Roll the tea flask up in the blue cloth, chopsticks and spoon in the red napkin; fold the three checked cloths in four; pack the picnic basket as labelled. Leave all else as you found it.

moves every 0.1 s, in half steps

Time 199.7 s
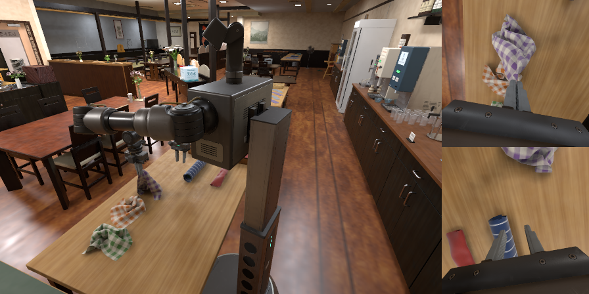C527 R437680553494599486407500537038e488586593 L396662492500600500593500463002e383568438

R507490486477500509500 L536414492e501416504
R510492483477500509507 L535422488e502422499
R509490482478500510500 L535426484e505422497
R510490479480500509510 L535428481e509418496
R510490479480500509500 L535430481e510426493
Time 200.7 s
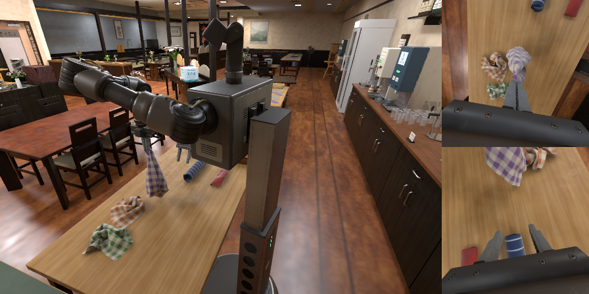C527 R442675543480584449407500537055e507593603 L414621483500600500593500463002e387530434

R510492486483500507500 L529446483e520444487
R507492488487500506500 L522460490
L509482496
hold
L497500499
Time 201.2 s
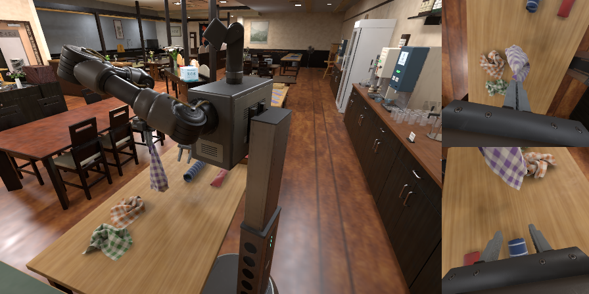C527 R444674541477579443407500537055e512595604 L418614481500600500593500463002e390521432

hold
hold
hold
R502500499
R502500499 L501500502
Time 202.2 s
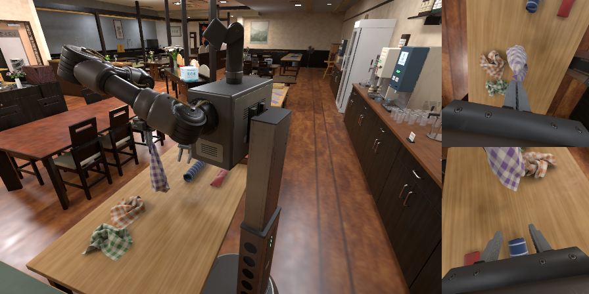C527 R444674541477579443407500537055e512595604 L418614482500600500593500463002e390521432

hold
hold
hold
hold
hold
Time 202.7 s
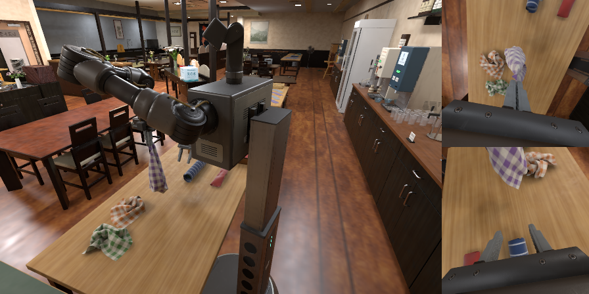C527 R444674541478579443407500537055e512595604 L418614482500600500593500463002e390521432

hold
hold
hold
hold
hold
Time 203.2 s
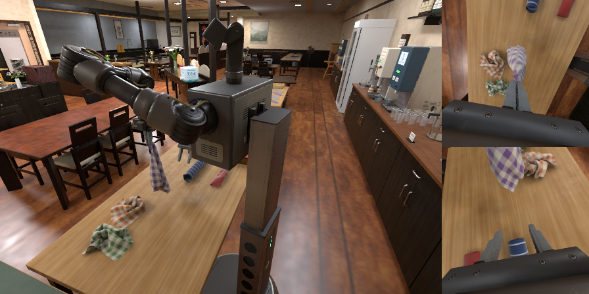C527 R444674541478579443407500537055e512595604 L418614482500600500593500463002e390521432

hold
hold
hold
hold
hold
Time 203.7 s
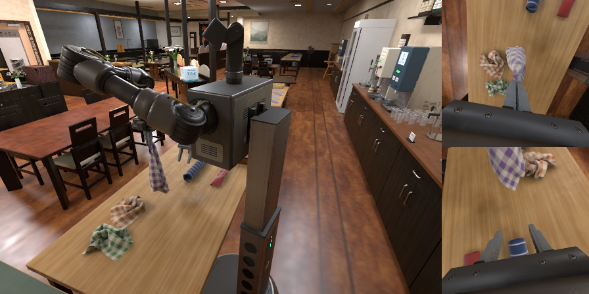C527 R444674541478579443407500537055e512595604 L418614482500600500593500463002e390521432

hold
hold
hold
hold
hold
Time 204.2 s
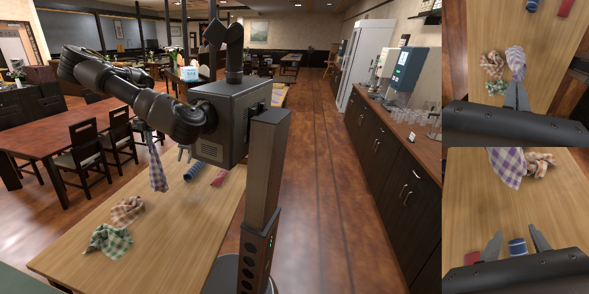C527 R444674541478579443407500537055e512595604 L418614482500600500593500463002e390521432

hold
hold
hold
hold
hold
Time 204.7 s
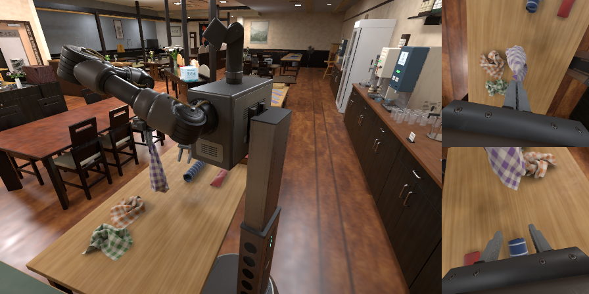C527 R444674541478579443407500537055e512595604 L418614482500600500593500463002e390521432

hold
hold
hold
hold
hold
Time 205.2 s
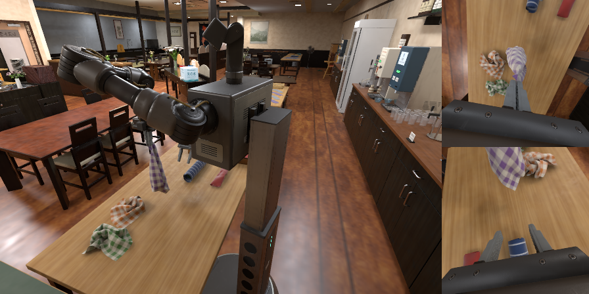C527 R444674541478579443407500537055e512595604 L418614482500600500593500463002e390521432

hold
hold
hold
hold
hold
R502500499498500501503 L500498500500498500500
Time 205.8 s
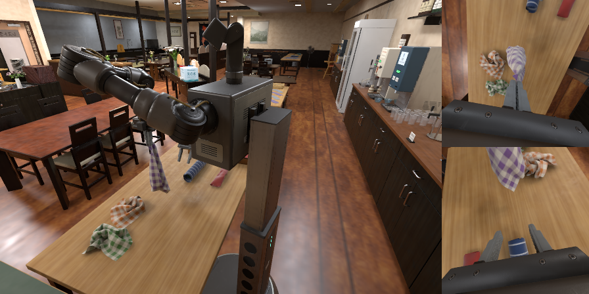C527 R444674541477579443407500537055e512595604 L418614482500600500593500463002e390521432

R499498496496502501500 L501498502500492500500
R498494489496502501496 L502498503500484500500
R497488481493504504500 L504500509500476500500
R495486475492506506491 L503498512500468500500
R496484473489508505500 L505498514500464500500
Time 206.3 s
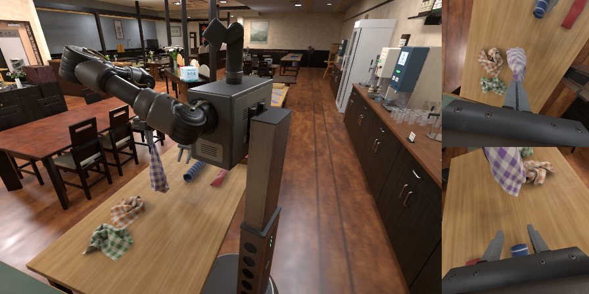C527 R443671537473575440408500540049e514596604 L418614484500600500598500483002e391522434

R495482472489506505500 L505496514500464500500
R495484472489506505500 L506496513500464500500
R494482473489506505497 L505496514500464500500
R496482473489506505507 L503498512500464500500
R496482473491506504500e510506500 L505498511500464500500e505494511
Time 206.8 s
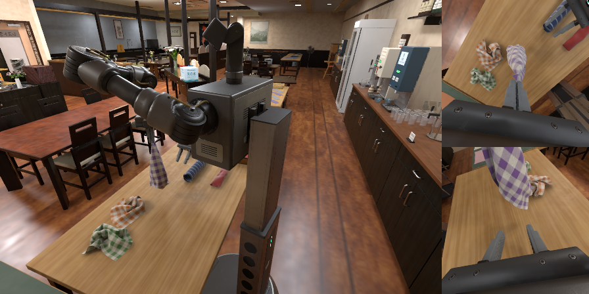C527 R442667530467568434411500545046e517599604 L419613487500600499599500515002e391522437

R498484475491508504500e510506500 L508498512500464500500
R498484475490506507500 L506496513500464500500
R498488479492506506500 L505498511500470500500
R497490485493504504503 L502498506500480500500
R499494491 L501500502500490500500
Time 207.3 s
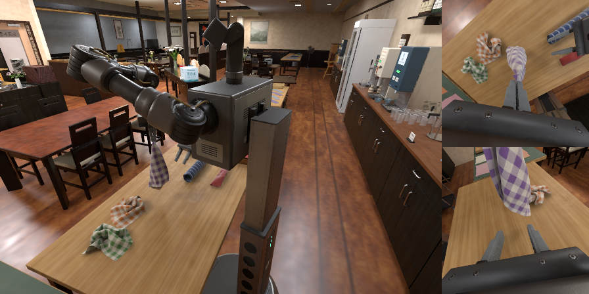C527 R441664525461562432413500549049e519602603 L421613490500600499592500539002e392521440

R501498497498500501495
hold
R500500500
hold
hold
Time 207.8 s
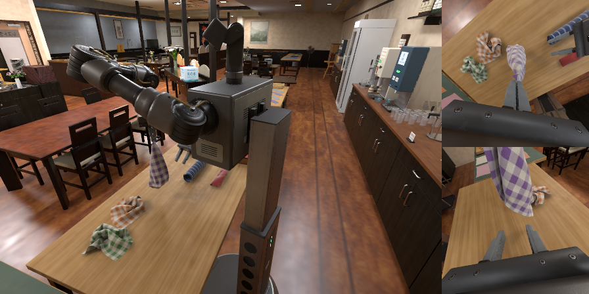C527 R441664525461561431413500549044e520602603 L421613490500600499592500540002e392521440

hold
hold
hold
R499500498
L499500498
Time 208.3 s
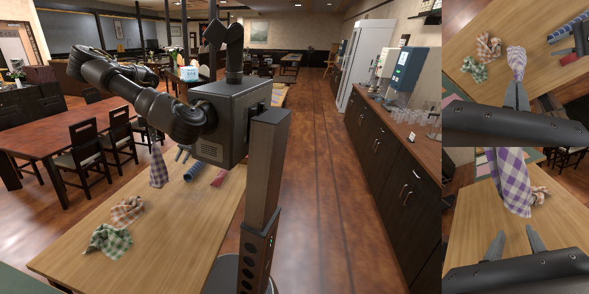C527 R441664524461561431413500549044e520602603 L421613490500600499592500540002e392521440

hold
hold
L500500500
hold
hold
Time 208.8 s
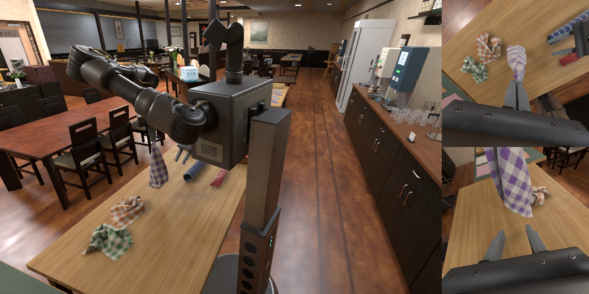C527 R441664524461561431413500549044e519602603 L421613489500600499592500540002e392522439

hold
hold
hold
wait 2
R498500489500500500497
R497500478498502501504
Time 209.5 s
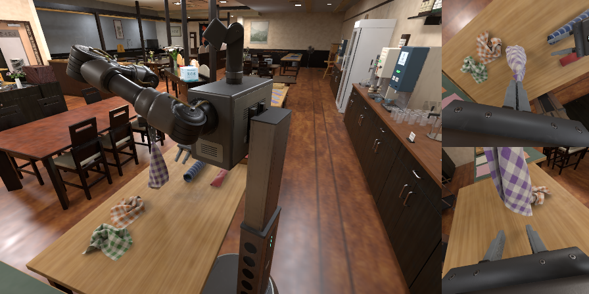C527 R441664524461561431413500549044e519602603 L421613490500600499592500540002e392522440

R494502463496502501500
R493504454494502502500
R490506449493502504500
R491508448493502504495
R491506448493502504500
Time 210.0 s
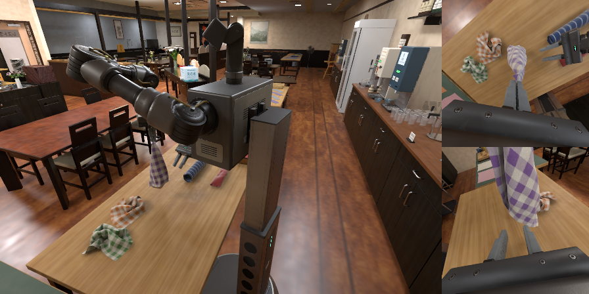C527 R439665512458557429414500551033e516609598 L420613489500600499592500540002e392522440

R492504450493502504500
R494502458495502503500
R494502470497502502500
R497500485
hold
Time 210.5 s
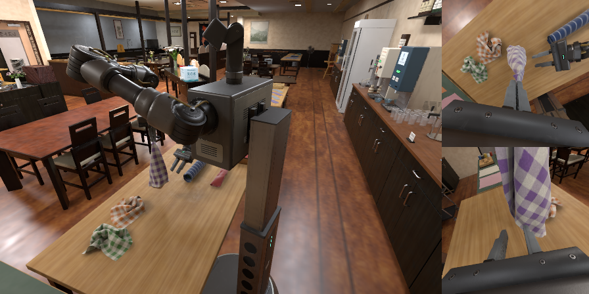C527 R438666503456553428415500552033e514614594 L420613489500600499592500540002e392522440

hold
R500500500
hold
hold
hold
hold
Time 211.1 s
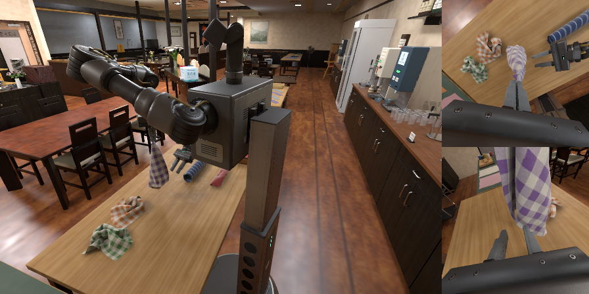C527 R438666503456553428415500552033e514614594 L420613489500600499592500540002e392522440

R501488497498500501503
R502474492497500502496e495488506
R500458486497498502500e491482508
R501448480495496503494e487482506
R500440478495496503500e487484506
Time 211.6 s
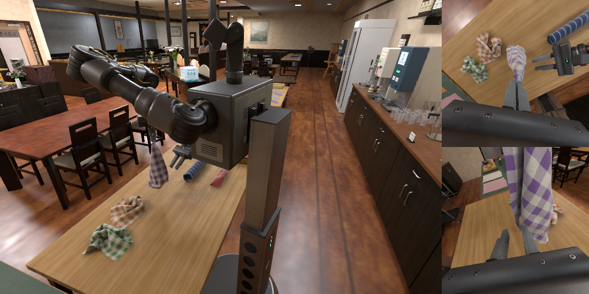C527 R438656500456550425414500551027e513611595 L421613489500600499592500540002e392521440

R498444479495496503500e487484506
R497452481495498503500
R495466482497498502500
R494484480
R491498480
